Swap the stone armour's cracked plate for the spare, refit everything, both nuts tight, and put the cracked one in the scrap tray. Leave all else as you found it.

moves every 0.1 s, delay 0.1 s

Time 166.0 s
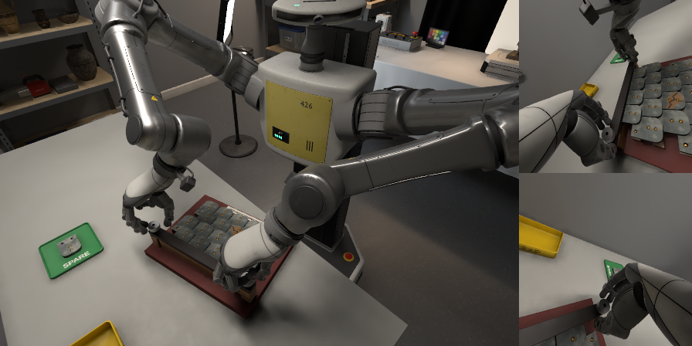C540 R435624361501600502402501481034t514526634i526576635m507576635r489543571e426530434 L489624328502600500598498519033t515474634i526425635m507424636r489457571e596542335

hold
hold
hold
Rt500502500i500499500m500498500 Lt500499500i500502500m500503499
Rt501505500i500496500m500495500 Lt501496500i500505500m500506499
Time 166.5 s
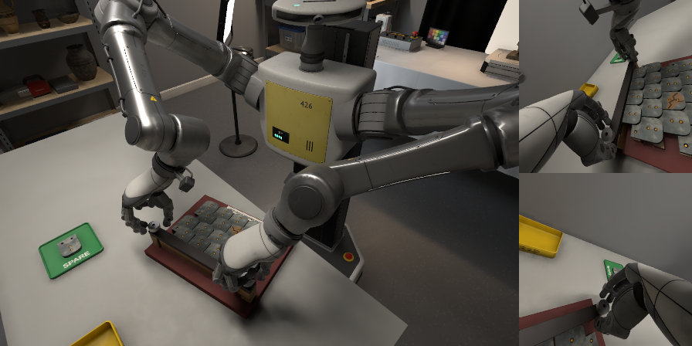C540 R435625361501600502402501481033t515526634i526575635m507575635r489543571e426531434 L489624328502600500598498519032t515473634i526425635m507425636r489457571e596542335

Rt501508500i500492500m500491500 L500499501t501493501m500506500
Rt501504500i500491500m500495500 Li500505500m500505500
Rt501504500i500496500m500495500 Li500505500m500505500
Rt501504500i500501500m500500499 Li500502500m500502500
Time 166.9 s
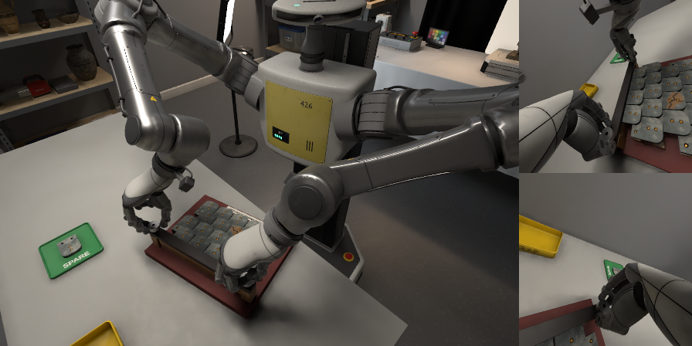C540 R435625361501600502402501481020t516532634i526569636m507569636r489543571e426531434 L489624328502600500598498519020t515468635i526432636m507432636r489457571e596542335

Rt500501499i500498499m500498499 Lt501494498m500502499r500500499
Rt500505498i499495499m500496498r500500498 Lt501489496i499503498m500503498r500500497
Rt500507498i499493499m500494498r500500497 Lt501487496i499505498m500505498r500500497
Rt500507498r500500497 Lt501489497r500500497
Rt500508498r500500497 Lt501489497i499506499m500506498r500500497
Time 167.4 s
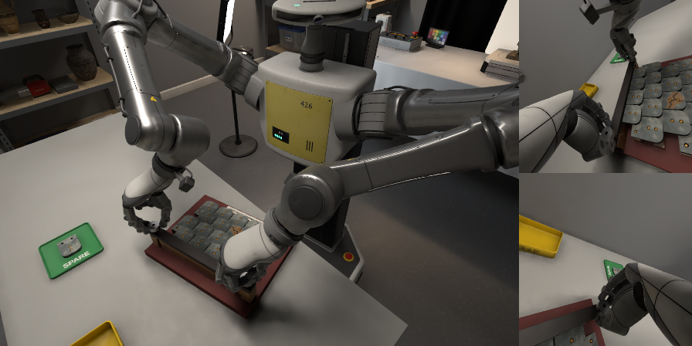C540 R435625361501600502402501481019t516533634i526568636m507568635r489543569e426531434 L489624328502600500598498520018t516466634i525431635m507432635r489457569e596542335

Rt500510497i499494498m500494498r500500497 Lt501489497r500500497
Rt500511497i499493498r500500497 Lt501489497r500500497
Rt500511497r500500497 Lt501488497i499506498r500499497
Rt500510497r500501497 Lt501488497r500499497
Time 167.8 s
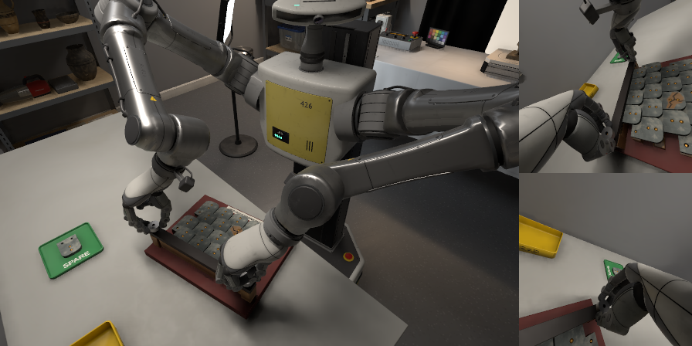C540 R435625361501600502402501481018t516534634i526568636m507568635r489544565e426531434 L489624328502600500598498519018t516466634i525432635m507432635r489456565e596542335

R500499501500496500500t500510497r500501497 L500499502500496500500t501488497r500499497
R500499501500490500500t500510497r500501497 L500499502500489500500t501488497
R500499502500485500500t500510497r500501498 L500499502500485500500t501488497r500499498
R500499502500483500500t500510498 L500499502499483500500t500488497
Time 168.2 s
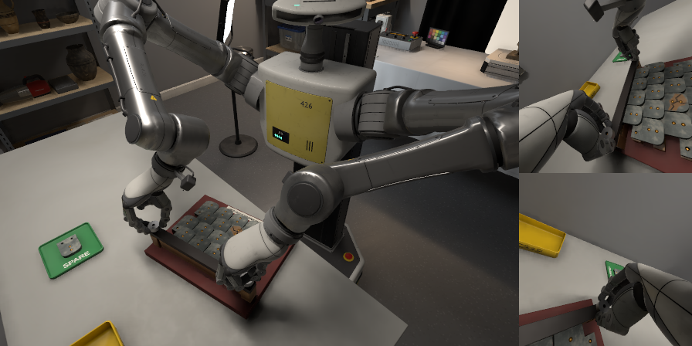C540 R435625361500600502404501472018t516534634i526568636m507568635r489545562e424530436 L489624328502600500596498529018t516466634i525432635m507432635r489455561e596543334

R500499502500482500500t500508498i499494498m500496498r500502499 L499499502499483500500t500488497r500498499
R500499501500482499500t500509497i499492497m500496498 L500499502499483500500t500488497
R501499501499483499500t500510497 L500499502500483500500t500488497e489498498
R501499501499483500500t500510498 L500499502500483500500t500488496e487496499
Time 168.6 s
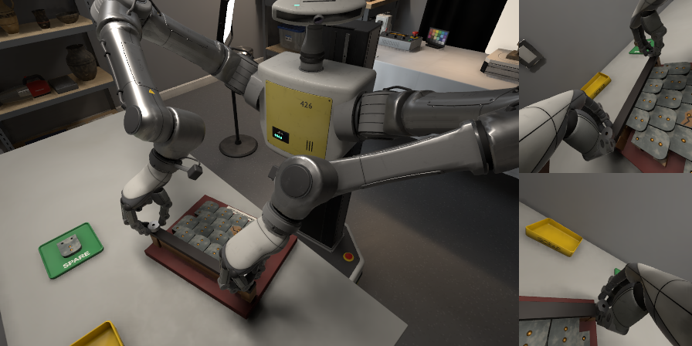C540 R435625361500600503414501449017t516534633i526568635m507567635r489547560e419531442 L489624329502600500586498551018t516466634i525432635m507432635r489453560e594544333

R500499502499483500500t500510498 L500499502500483500500t500488496e486496499
R500499502500482500500t500509497i498493498 L500499502499483500500t500488496e485497499
R500499501500482499500t500509497 L499499502499483500500t500489497e483496499
R501499501500482499500t500509497i498492498 L500499501499483500500t500489497e482494500
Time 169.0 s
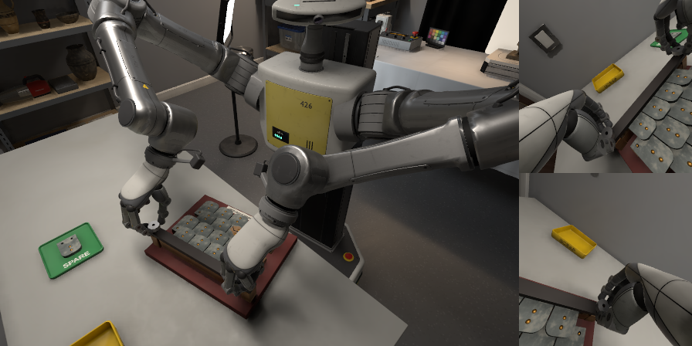C540 R435625362499600502429501430017t516534634i526569635m506566634r489547560e414533448 L489624329501600500570499571018t516466634i525431635m507432635r489453560e589542333

R501498501500482499500t500510497m500498500 L500498502500483500500t500488497m499506498
R502498500499482500500t500511497i499491498 L500498502500482500500t500488497
R502498500499486500500t500510497i499490497 L500498502500486499500t500488497
R503497500t500511497 Lt500488497
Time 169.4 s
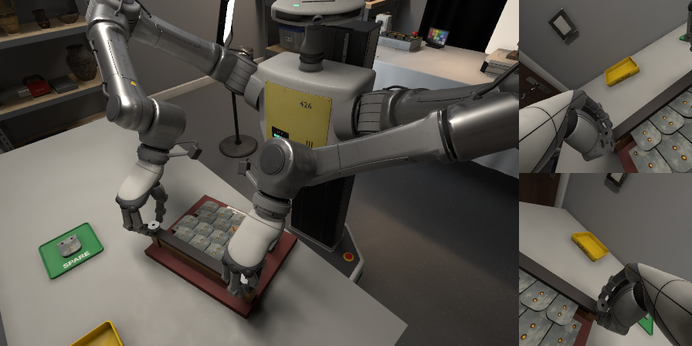C540 R434625362499600502448501415017t516534633i526569636m506566635r489547560e409535453 L488624329501600501551499586018t516466634i525432635m506432635r489453560e583539334

R502497501500498499500t500511497m501497498 L500497501t500489497
R503496500t500511497 Lt500489496
Rt500511497 L501496501t500488496
R502495500t499511497m500496499 L501496502t500488497
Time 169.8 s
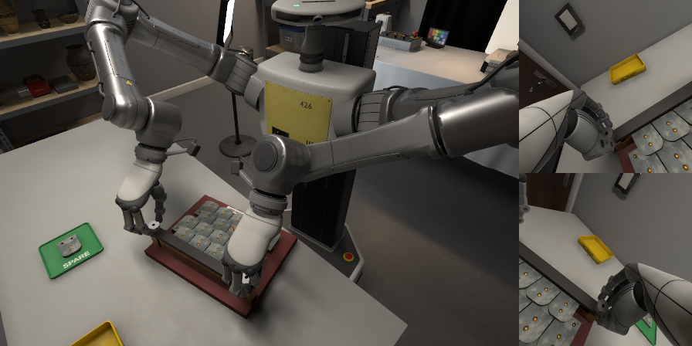C540 R435624362499600502451501413017t516534634i526568635m507567635r489547560e408536453 L488624329502600501548498588018t516466634i525432635m506432635r489453560e582539334

R502495501t499511497 Lt499489497
Rt500511497 Lt499489497
Rt499511497 Lt499489497
Rt499511497 Lt499489497
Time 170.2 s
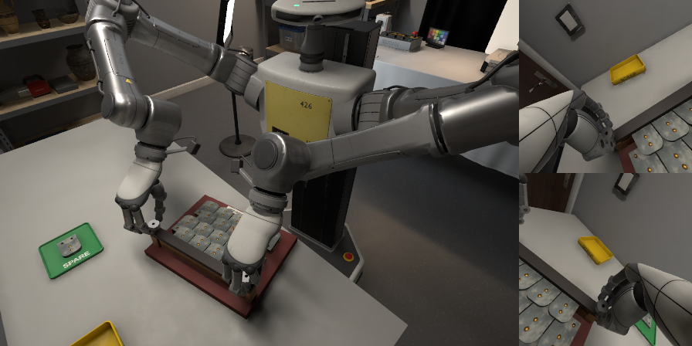C540 R435624362499600502451501413017t516534634i526568635m507567635r489547560e408535454 L488623329502600501548499588017t516466634i525432635m506432635r489453560e582538334

Rt499511497 Lt499489497
Rt499511497 L501499501t499489497
Rt499511497 Lt499489497
R502496501t499511497 L501497501t499489497
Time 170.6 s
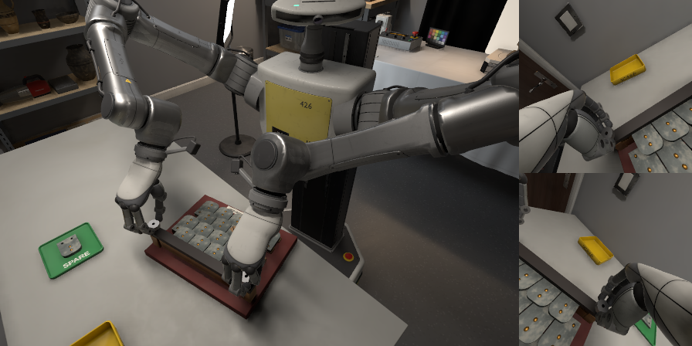C540 R435624362499600502451501413017t516534634i526568635m507567635r489547560e408535454 L488623329502600501548499588017t516466634i525432635m506432635r489453560e582538334

R502494501t499511497 L500495501t499489497
R502493501t499511497e503497499 L501494501t499489497
R502493501t499511497 L501493501t498489497
R502490501t499511497 L501490501t498489497
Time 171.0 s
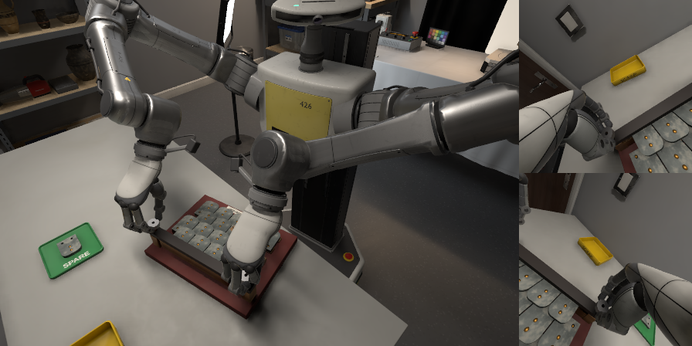C540 R435622362499600502451501413017t516534634i526568635m507566635r489547560e409534454 L488621329502600501548498588017t516466634i525432635m506432635r489453560e583538335

R499488502t499508498i499494499m500499500 L501487500t498489497
R490490503500502500500t499508498 L507490494500501500500t498489496
R483494504500503500500t499508498 L514495488500503500500t498489496
R479497505500504500500t499508498m500498499 L519498484500504500500t498489497
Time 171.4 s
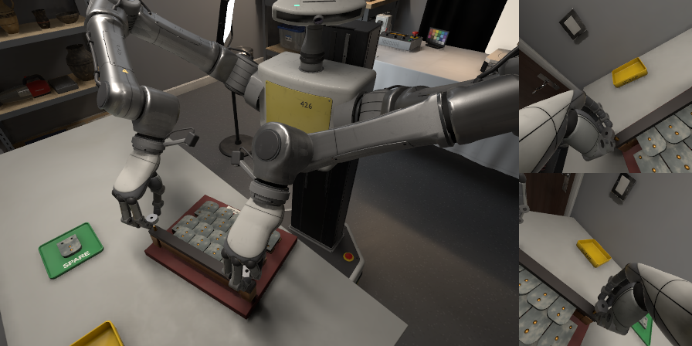C540 R433618362500600502450501414018t516533634i526568636m507567636r489547560e408534457 L490618327502600501549498587017t516466634i525432635m506432635r489453560e588538336

R479499505500504500500t499508498 L520498484500504500500t498489497e525507502
R479505505500503500500t499508498 L519504485t498489497
R479512505t499508498 L518510486t498489497
R480516505t499508498 L517515485t498489497
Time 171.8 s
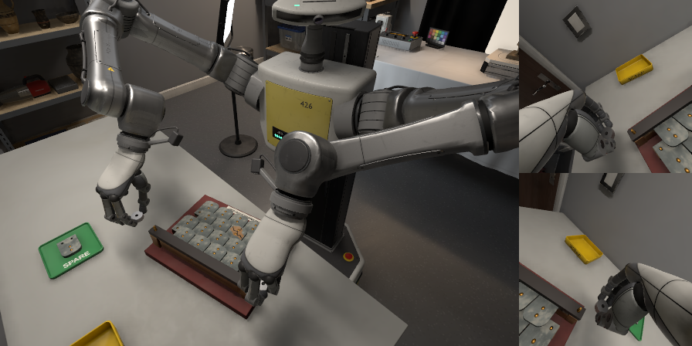C540 R424619364500600502446501416018t516533634i526568636m507567635r489547560e405536461 L498619321502600501553498585018t516466634i525432635m506432635r489453560e598542336

R481517504t499508498 L517516485t498489497
R487521504t499508498e495510497 L513521490t497489497
R493526504t499508498 L508526496t497489497
R495529503t499508498 L506529498t497489497
